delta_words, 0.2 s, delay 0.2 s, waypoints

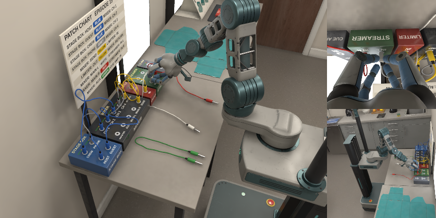R -31 814 1089, -67 70 23, -71 -52 -47, 21, tips 0 -20 157, 19 0 157, 0 20 157, -19 0 157. Base. Camera 1758, 1 68 73, 100 -2 0

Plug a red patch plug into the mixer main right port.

R right 2 down 1 near 1 tipaway 0 open 11t500495500i507500501m500505500r494500501 B500500500
